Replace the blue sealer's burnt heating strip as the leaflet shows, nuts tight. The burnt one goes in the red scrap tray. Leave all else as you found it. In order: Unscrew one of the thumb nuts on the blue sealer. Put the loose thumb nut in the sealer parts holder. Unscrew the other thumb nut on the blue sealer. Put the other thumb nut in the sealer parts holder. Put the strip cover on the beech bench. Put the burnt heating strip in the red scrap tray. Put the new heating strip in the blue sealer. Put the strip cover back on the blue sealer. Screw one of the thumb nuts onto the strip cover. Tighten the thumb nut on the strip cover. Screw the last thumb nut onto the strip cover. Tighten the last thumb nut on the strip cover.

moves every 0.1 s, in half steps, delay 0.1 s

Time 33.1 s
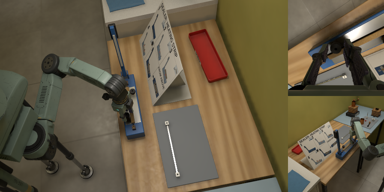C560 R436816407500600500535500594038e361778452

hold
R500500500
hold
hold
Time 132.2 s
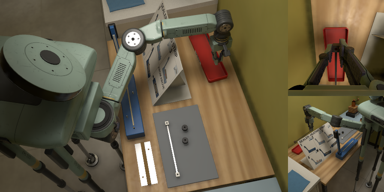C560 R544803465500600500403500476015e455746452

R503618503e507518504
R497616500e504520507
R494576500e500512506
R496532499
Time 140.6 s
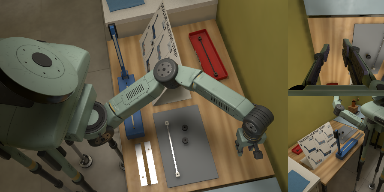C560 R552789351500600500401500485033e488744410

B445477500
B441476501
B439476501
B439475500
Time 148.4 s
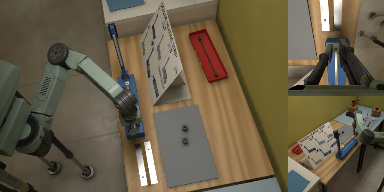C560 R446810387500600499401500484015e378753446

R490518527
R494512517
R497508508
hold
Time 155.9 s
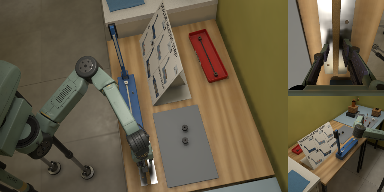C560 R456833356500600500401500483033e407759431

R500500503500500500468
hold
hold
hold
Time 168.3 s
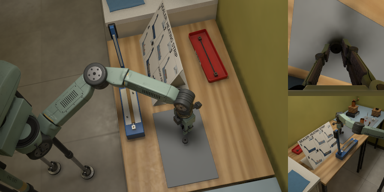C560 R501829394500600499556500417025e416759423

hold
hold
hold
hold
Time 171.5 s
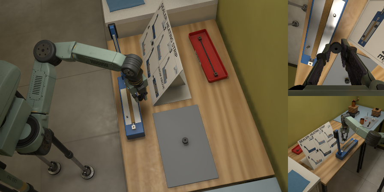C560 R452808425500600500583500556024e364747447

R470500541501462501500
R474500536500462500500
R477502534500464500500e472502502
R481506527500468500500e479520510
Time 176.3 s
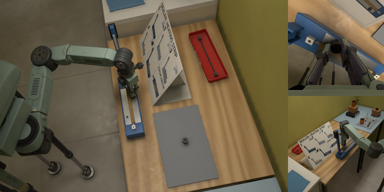C560 R442816438499600500559500420024e354765453

R503502500499604499500
R503502500499606499500
R503502500499604499500
R504502499499606499500e497496500
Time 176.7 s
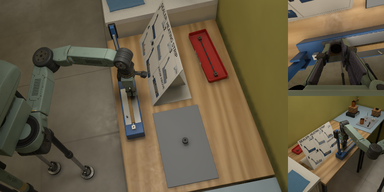C560 R442816439499600500488500401024e354768454

R503502500499604499500
R503502500499602499500
R501502499499602499500
R501502499500606500500
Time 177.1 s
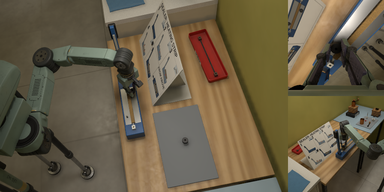C560 R442816439500600500424500435024e354769454

R501502499499604501500e501492499
R501502499499604501500e500480497
R501502499500604500500
R500502497500606500500
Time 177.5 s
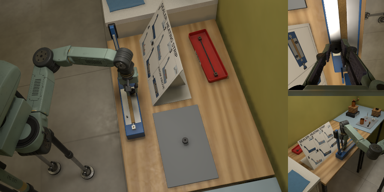C560 R442816439500600500400500505024e354768454

R500502497499604501500
R500500497499604501500
R499500499500600500500e496486499
R499500499500596500500e494476497
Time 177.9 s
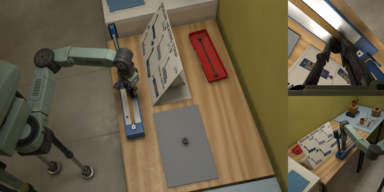C560 R442816439500600500431500572024e355770454

R499500499500586500500
R499500499499566501500
R500500500499546501500
R500500500500526500500
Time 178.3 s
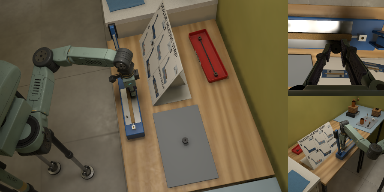C560 R443816439500600500486500599024e354768454

hold
hold
R499500499500500500515
R499498499500500500514
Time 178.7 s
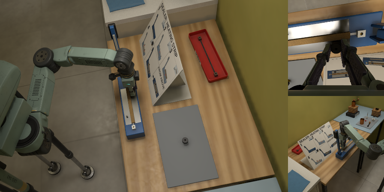C560 R443816439500600500497500600024e355769454

hold
hold
hold
hold
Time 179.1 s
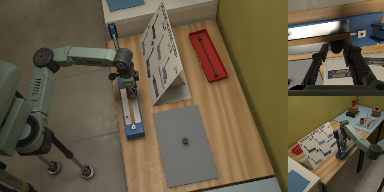C560 R442816438500600500497500600038e354769454

hold
R500500500500482500500
R500502500500462500500
R500502500500444500500
R500500500500426500500
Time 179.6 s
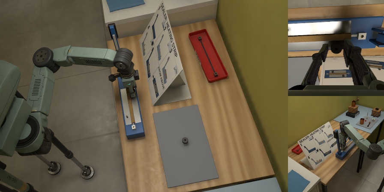C560 R442816439500600500484500599038e354768454

R500498500500410500500
R500498500500402500500
R501500501500398500500
R501500501500398500500
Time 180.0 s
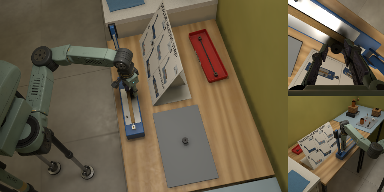C560 R442816439500600500430500571038e354765453

R499500501500396500500
R500500500500398500500
R500500500500396500500
R500500500500398500500
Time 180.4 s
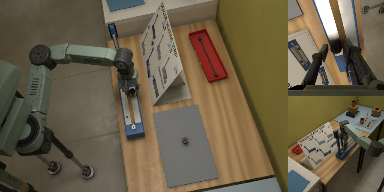C560 R442816439500600500400500504038e354761453

R500500500500398500500
R500500500500398500500
R500500500500398500500
R499500501500396500500
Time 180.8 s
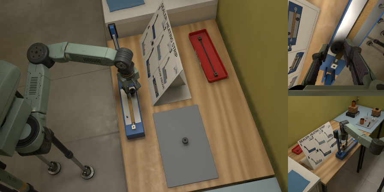C560 R442816438500600500424500435038e353756451

R500500500500398500500
R499500501500400500500e499486496
R500498500500396500500e500500500
R500500500500396500500
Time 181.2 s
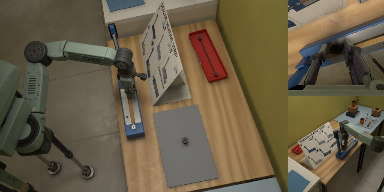C560 R442816438500600500489500401038e353752450

R500500500500396500500e500500500
R499500499501398501500e500506503
R499500499501398501500
R501500499500398500500e503502500
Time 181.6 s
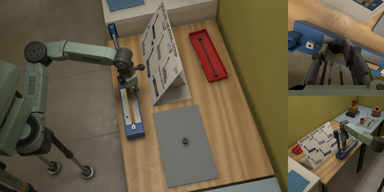C560 R442816438500600500561500420038e353752450

R500498500500396500500e499506501
R500500503500396500500
R501500501500398500500e500498500
R500500500500398500500e500508503
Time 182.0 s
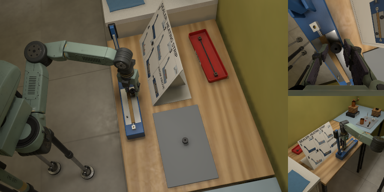C560 R442816439500600500598500483038e353751450

R500502500500398500500
R500500500500398500500
R500498500500406500500
R500500500500414500500e502480493
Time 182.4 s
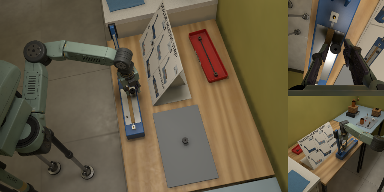C560 R443816439500600500584500554038e353750449

R500500500500434500500e501496499
R499502499499454501500e500516506
R500500500500474500500e500524508
R500500500
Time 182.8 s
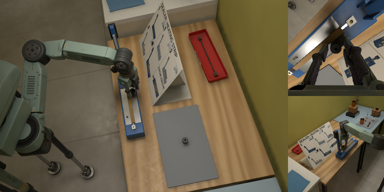C560 R442816439500600500548500588038e353748449

hold
R500500500499502501462
hold
R500502500500500500500
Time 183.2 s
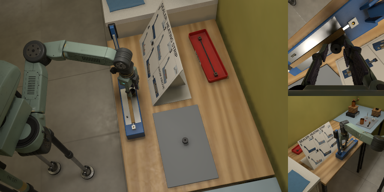C560 R442816439500600500544500590038e353750449

hold
hold
hold
hold
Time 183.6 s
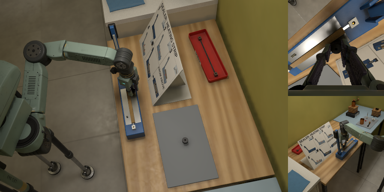C560 R442816439500600499544501590025e353750449

hold
hold
hold
R500500500500518500500
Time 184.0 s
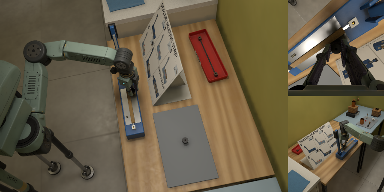C560 R442816439500600499544501590024e353750449

R501500501500536500500
R500500500500556500500
R500500500500574500500
R500500500500590500500
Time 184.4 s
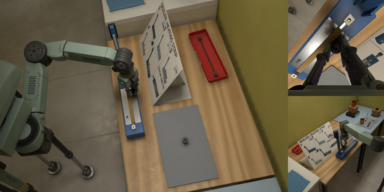C560 R442816439500600500564501577024e353752450

R500500500500598500500
R500500500500604500500
R500500500499604499500
R500500500499604499500
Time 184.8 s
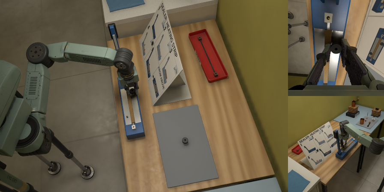C560 R442816438499600500598501518024e353756451

R500500500500604500500
R501500501500602500500e506528506
R503500500499602499500
R503500500499602499500
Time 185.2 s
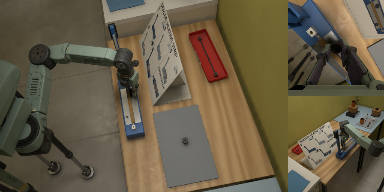C560 R442816438499600500584501445024e353762453

R501500501499602499500
R503498500499604499500
R503498500499602499500
R503498500499602499500
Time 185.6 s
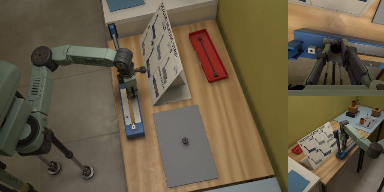C560 R442816439499600500524500403024e354766453

R503498500499604499500
R501498499499604499500
R501498499497602500500e500500500
R501498499499602501500e499486499
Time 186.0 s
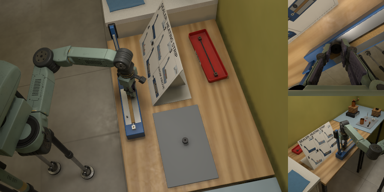C560 R442816439500600500451500413024e354769454

R500498500500604500500
R500498500499604501500
R500498500499604501500
R500498500500602500500e503502500
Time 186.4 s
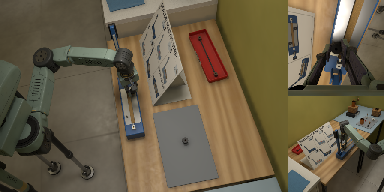C560 R442816439500600500405500470024e354769454

R500498500500602500500e497480497
R500498500500602500500
R499498501500604500500
R499498501500602500500
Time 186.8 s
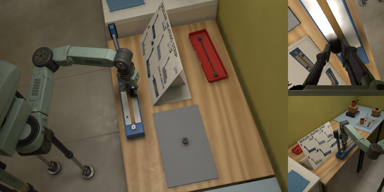C560 R442816439500600500410500544024e354768454

R499498501500604500500
R500498500500596500500
R500498500500584500500
R500498500500566500500
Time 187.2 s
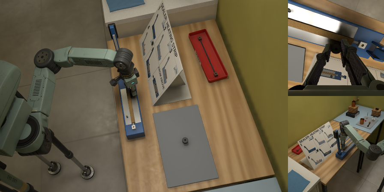C560 R442816439500600500462500592024e355771454

R500498503500548500500
R500498503500526500500
hold
hold
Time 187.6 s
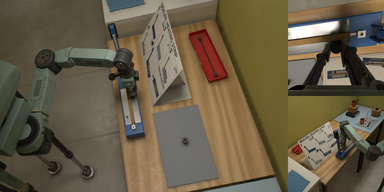C560 R442816439500600500498500600024e355772454

R500498503500500500515
R500498503500500500506
hold
hold
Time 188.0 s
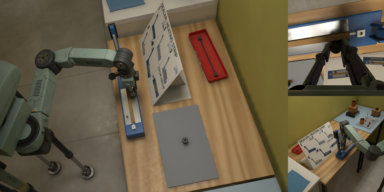C560 R442816439500600500499500600029e355772454

R500502497500498500508
hold
R500500500
hold
